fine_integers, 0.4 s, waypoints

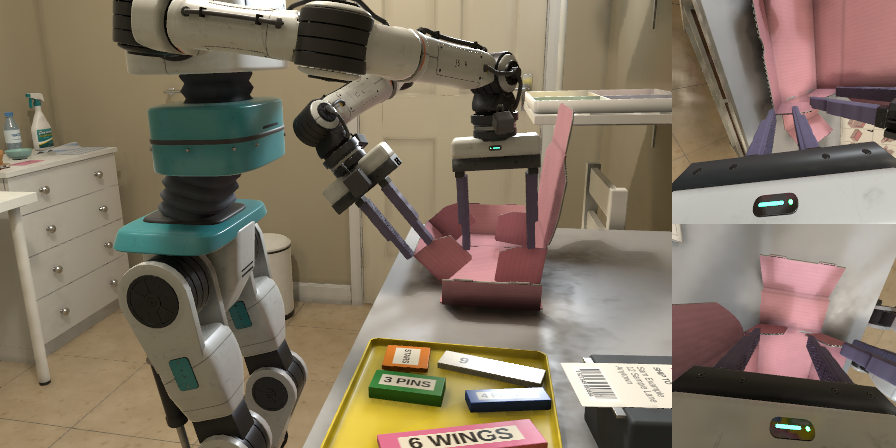R 544 -105 83, 6 0 -100, -100 2 -6, 87. L 413 -101 72, 63 -2 -77, 77 -3 64, 30. Base. Camera 508 -1043 361, -23 94 -26, 97 23 -4
54355,-10457,8253,-21628,22170,-711,8705,41311,-10133,7158,18498,17876,6401,3047,0,0,0

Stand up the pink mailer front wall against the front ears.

53885,-10463,7351,-21770,22302,-391,5068,42398,-9893,6644,18376,17853,6542,3000,2,2,3
